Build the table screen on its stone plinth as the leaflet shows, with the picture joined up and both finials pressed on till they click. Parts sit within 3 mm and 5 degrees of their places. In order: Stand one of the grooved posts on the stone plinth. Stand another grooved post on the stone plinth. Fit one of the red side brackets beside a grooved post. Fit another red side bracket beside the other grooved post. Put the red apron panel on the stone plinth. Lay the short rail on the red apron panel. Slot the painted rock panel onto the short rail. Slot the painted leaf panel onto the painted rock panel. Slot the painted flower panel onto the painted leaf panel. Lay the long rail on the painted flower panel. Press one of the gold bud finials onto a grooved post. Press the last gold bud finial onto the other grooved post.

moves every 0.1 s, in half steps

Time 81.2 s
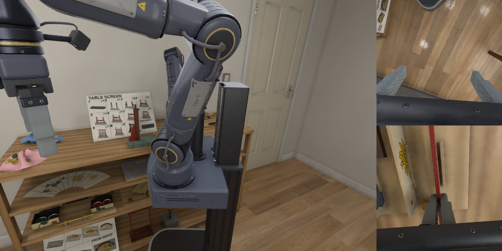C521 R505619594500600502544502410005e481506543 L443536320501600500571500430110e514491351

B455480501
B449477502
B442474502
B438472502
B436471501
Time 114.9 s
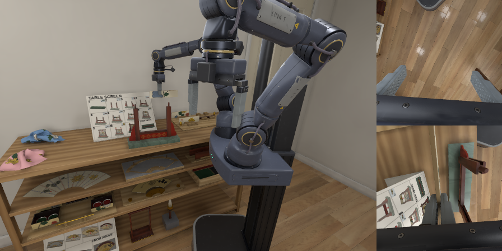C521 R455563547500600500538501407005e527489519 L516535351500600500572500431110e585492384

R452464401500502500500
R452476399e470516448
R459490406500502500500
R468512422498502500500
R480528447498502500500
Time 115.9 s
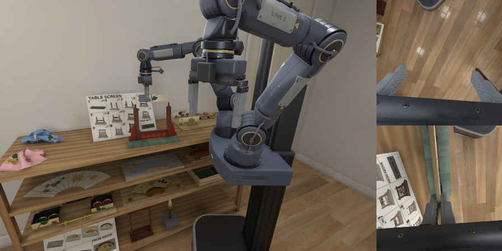C521 R443565520500600500536500407005e519495505 L516535351500600500572500431110e586491384

hold
R503498504
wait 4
R503500504
hold
hold
hold
R503504504
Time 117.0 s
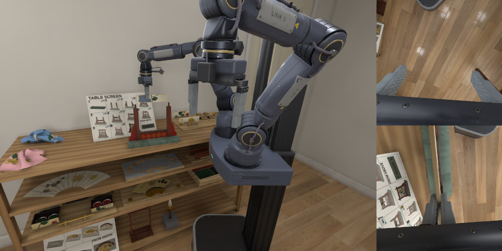C521 R443565520500600500536500407005e519495505 L516536351500600500572500431110e586491384

R501510504
R501514504
R502514502
R502518502
R502522502
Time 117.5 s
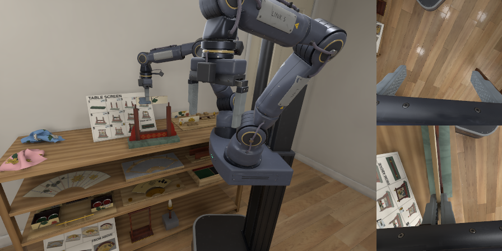C521 R442569520500600500536500407005e518495505 L516535351500600500572500431110e586491384

R503522504
R503516504
R502510502
R502508500
R502510500
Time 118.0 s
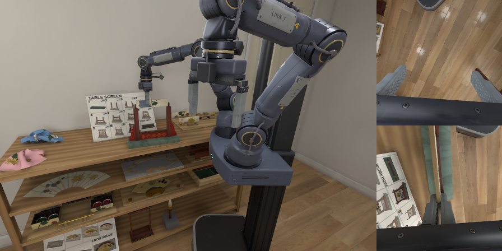C521 R442573521500600500536500407005e517496505 L516535351500600500572500431110e586491384

R502514500
R504530499e492508489
R506548497
R504562499
R502566502
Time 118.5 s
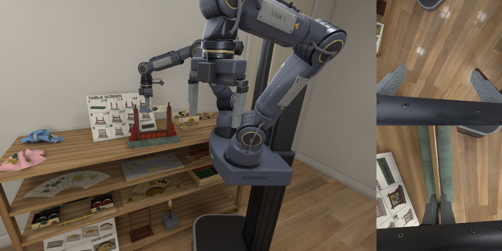C521 R443583520500600500536500407005e515498503 L516536351500600500572500431110e586492384

R501568504
R501568504
R498566502
R499564504e470526491
R498564502
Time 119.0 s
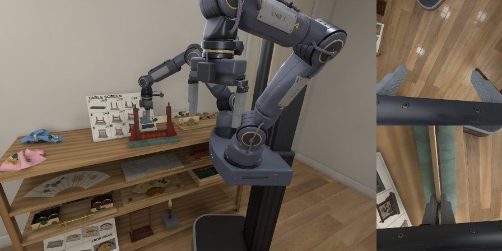C521 R442601520500600500536500407005e508503502 L516535351500600500572500431110e586491384

R498558502
R502546502
R502532502
R502516502
R502508502500500500515
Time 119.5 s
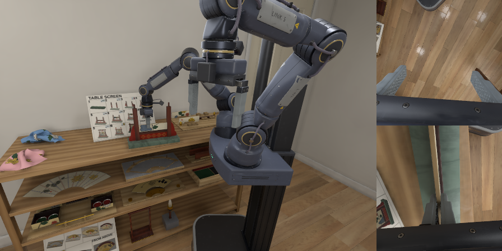C521 R442611520500600500536500407005e503507502 L516536351500600500572500431110e586491384

R502502502
hold
hold
hold
hold
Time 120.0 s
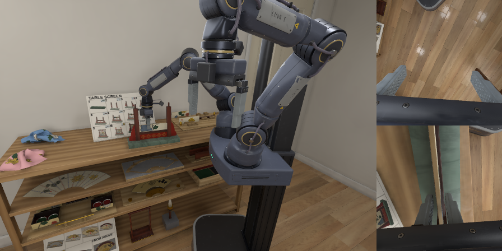C521 R442612520500600500536500407020e503508502 L516536351500600500572500431110e586491384

hold
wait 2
R505474503
R507446503
R509420503
R507410503e537468502
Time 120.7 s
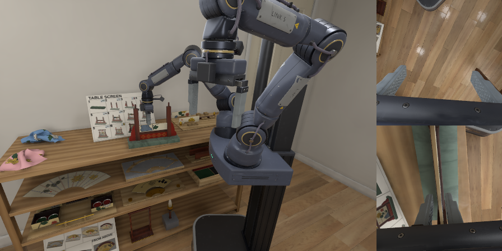C521 R443603521500600500536500407020e508503503 L516535351500600500572500431110e586491384

R503412504
R502422510500500500506
R508436535
R520452566502500500500
R531470594502498502500
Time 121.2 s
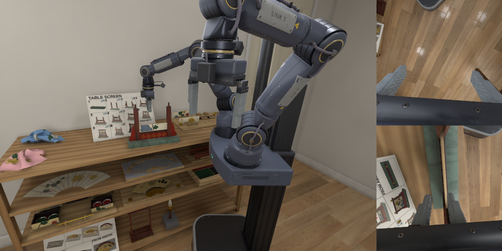C521 R444584527499600501536501407026e515497507 L516536351500600500572500431110e586491384

R537488607502498502500e514486542
R538502613504498501500
R538510613
R543518614504498501500
R547524616504498501500
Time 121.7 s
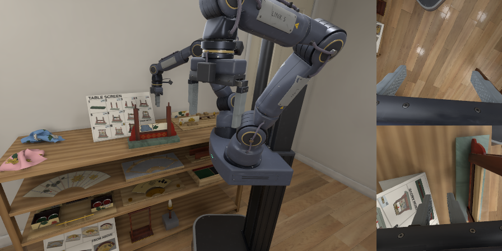C521 R453585555498600503537504407026e517494519 L516536351500600500572500431110e585491384

R548526609504498501500
R548526607504498501500e496508543
R547528605504496501500
R548532607504498501500
R543536604504498501500
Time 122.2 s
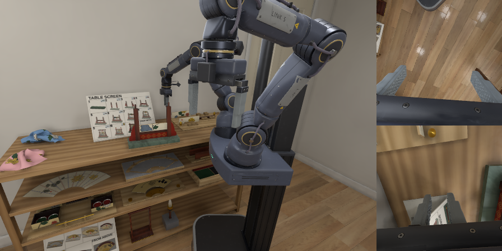C521 R465592582497600506540507408026e517496532 L516535352500600500572500431110e585491384

R541540604504498501500
R543540606505498503500
R543538606505498503500e486530557
R543536606505498503500
R537536607505496503500
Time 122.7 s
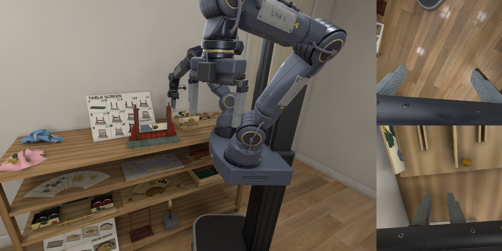C521 R475603610496599510541511409026e513504547 L516535352500600500572500431110e585491384

R537536607505496503500
R537536607507498503500
R534534602e493554562
R531530594504498501500
R522522569
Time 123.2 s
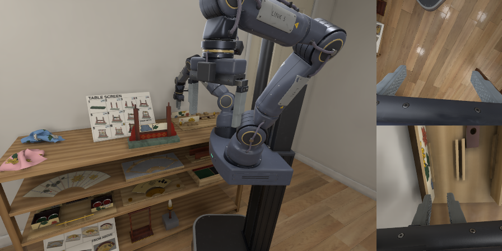C521 R483612636494599513543514411026e511517564 L516535352500600500572500431110e585491384

R516512544502498502500
R505502517
R503498506502500502500
R502498500
hold
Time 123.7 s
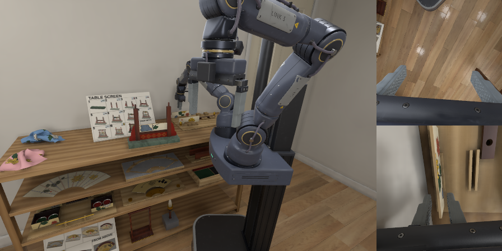C521 R485614642493599514544516411026e512520568 L516535352500600500572500431110e585491384

R502500500
R500514502
R499530504
R497540505
R497538505
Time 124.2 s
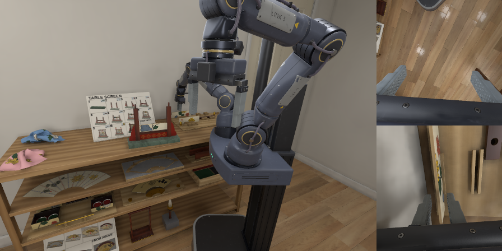C521 R484619643493599514543516411026e511524570 L516535352500600500572500431110e585491384

R501532504
R503524504
R502514502
R502508500
R502504500
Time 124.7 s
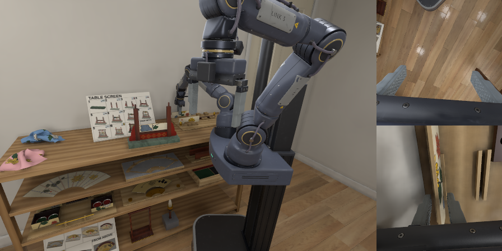C521 R484625644493599514543516411026e510527572 L516535352500600500572500431110e585491384

hold
hold
R502498500500500500482
hold
hold
hold
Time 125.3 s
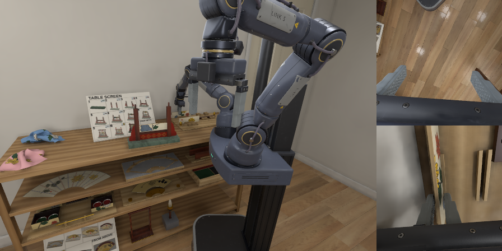C521 R484625644493599514543516411009e510528572 L516535352500600500572500431110e585491384

hold
hold
R502496500
R502492498
R503486493
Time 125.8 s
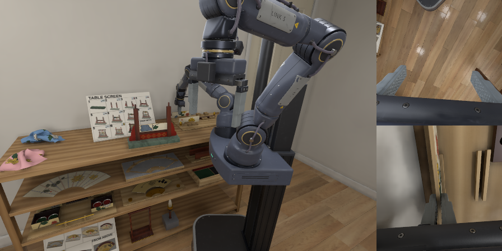C521 R484625643493599514544515411006e510527572 L516535352500600500572500431110e585491384

R505480493502500502495
R505476495
R504484497500500500500
R502492498
hold
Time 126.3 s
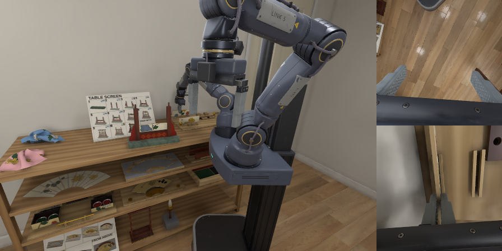C521 R485622643493599514543516411005e511524570 L516535352500600500572500431110e585491384

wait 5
R502498498
hold
hold
hold
R505482495
R504464489e501478484
R500444478
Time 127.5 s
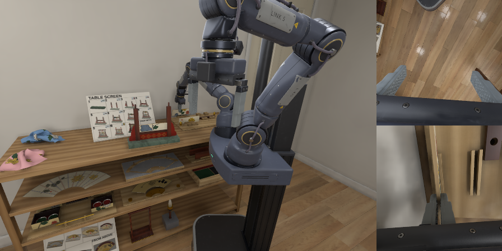C521 R485618642493599514543516411005e511522569 L516535352500600500572500431110e585491384

R493438463498500498500
R486428444498502498500
R478426425498502498500
R472426412498502498500
R467428404
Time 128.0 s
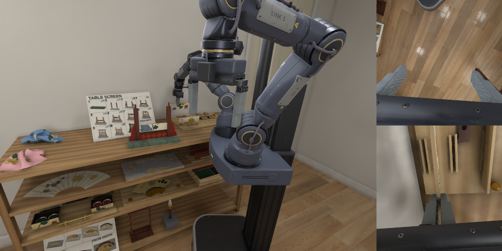C521 R480601627494599513543515411005e514508556 L516535352500600500572500431110e585491384

R469434404496502499500e516452432
R471436404495502497500
R471438404495502497500
R468438402
R469442404496502499500
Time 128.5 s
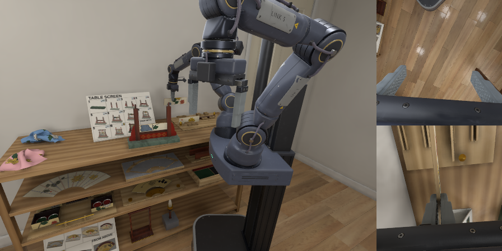C521 R472585602495599511541512410005e521496540 L516535352500600500572500431110e585491384

R467442404496502499500
R464444403496502499500e518478454
R466448402496502499500
R464450401496502499500
R464450399496502499500
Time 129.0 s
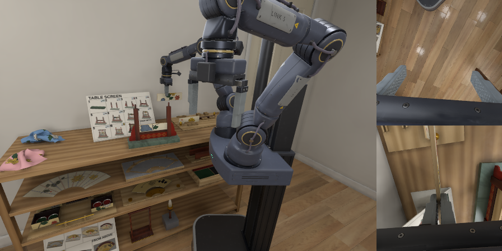C521 R463571577497600508540509409005e526490529 L516535352500600500572500431110e585491384

R464452399495502497500
R463454397e497498458
R463460393496502499500
R463464395496502499500
R464466399496504499500
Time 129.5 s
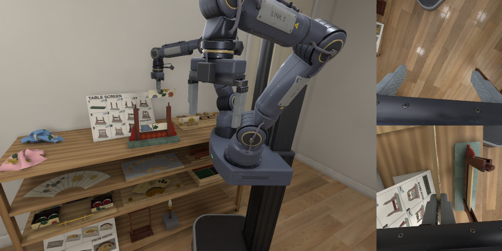C521 R453560550498600505538505408005e526490519 L516535351500600500572500431110e585491384

R466472400496502499500
R465480396496502499500e478514455
R466490400496502499500
R471508416496502499500
R480522445496502499500
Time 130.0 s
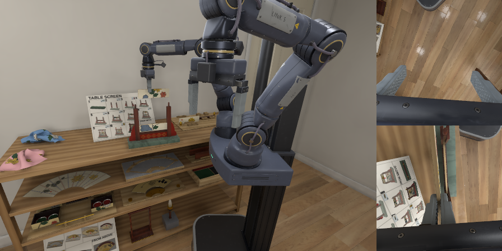C521 R444557525500600502536502407005e521493509 L516536351500600500572500431110e585492384

R491526471
R499520492
R504512499
R502506502
hold
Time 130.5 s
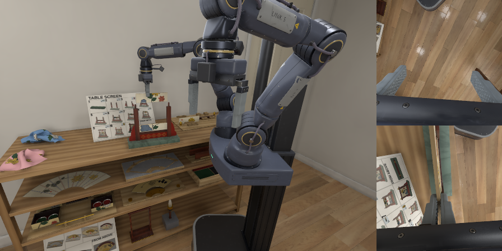C521 R443562521501600501536501407005e520494507 L516535351500600500572500431110e586492384

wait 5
R503500504
hold
hold
hold
R504502501
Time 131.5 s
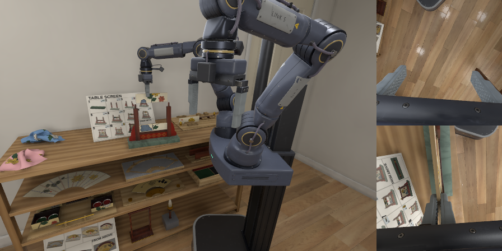C521 R443562521501600501536501407005e519494507 L516535351500600500572500431110e585492384

R504506499
R504512499
R504514499
R504520501
R504522501
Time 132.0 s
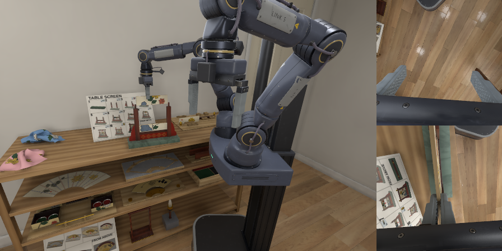C521 R443566521500600501536501407005e519494507 L516535351500600500572500431110e585492384

R502522502
R502516502
R502510502
R504506501
R502506500
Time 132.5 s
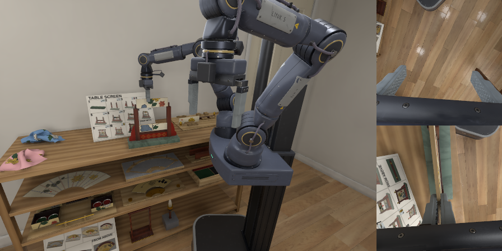C521 R444570521501600501536501407005e519495506 L516535351500600500572500431110e585492384

R500508500e494504491
R500518502
R503530504
R502546502
R502558502
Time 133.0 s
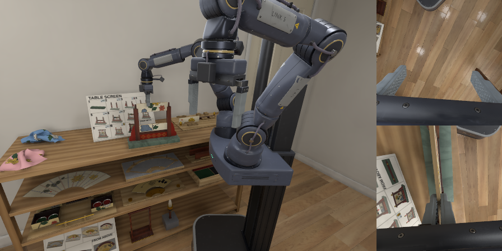C521 R443578521501600501536501407005e517496505 L516536351500600500572500431110e586491384

R502562502
R503560504
R505560503
R504552501e482514491
R504540501
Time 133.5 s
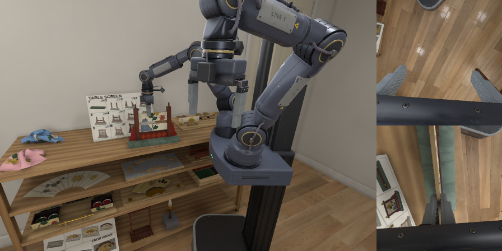C521 R444593521501600501536501407005e512499504 L516535351500600500572500431110e586491384

R502528502
R500516502
R502510500498500500515
R502504500
hold
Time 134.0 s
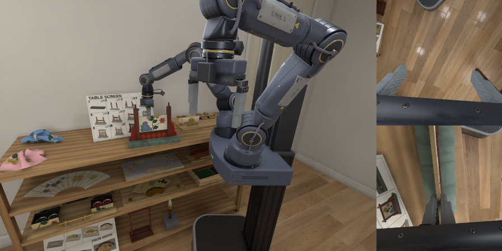C521 R444596521501600500536500407005e510501503 L516535351500600500572500431110e586491384

hold
hold
hold
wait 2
R502474500
R504450499
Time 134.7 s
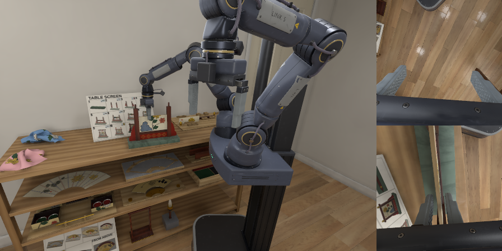C521 R444595521501600500536500407020e511500504 L516536351500600500572500431110e586491384

R507436505
R513440514500500500506
R529452539e531478517
R546466565500498500500
R560482585
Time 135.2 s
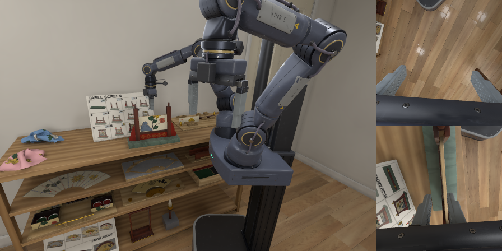C521 R449582527500600500536500407026e519494508 L516536351500600500572500431110e586492384

R565496592500498500500
R566510596
R564516594502498500500
R563524590e522490541
R566530586500498500500
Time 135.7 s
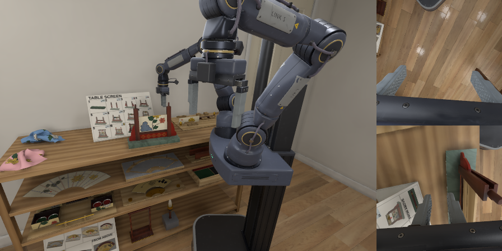C521 R464584551500600500538500407026e527489521 L516535352500600500572500431110e585491384

R564534586500498500500
R562536586500496500500
R563540590e499506541
R561542589
R562544586502498502500
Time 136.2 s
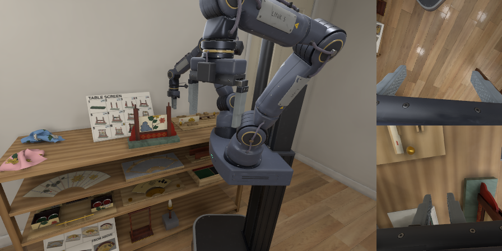C521 R480594573500600500540500408026e528490532 L516535352500600500572500431110e585491384

R564548586
R566550586500496500500
R562550584500496500500
R561552589
R558550585502498500500e475536553
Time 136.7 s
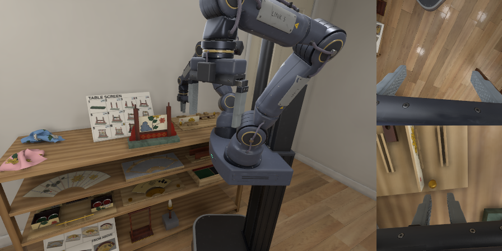C521 R495607595500600500542500409026e525496545 L516535352500600500572500431110e585491384

R557544581502496500500
R554534576
R543522557
R531514537
R513506516
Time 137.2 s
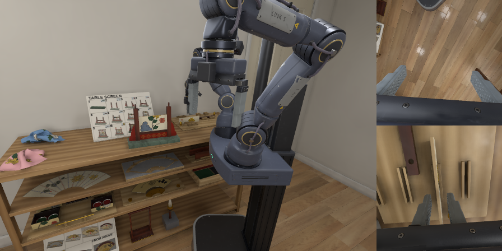C521 R507616612500600501544501410026e522503557 L516535352500600500572500431110e585491384

R505500505
hold
R502498500
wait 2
R502500498
R501500496
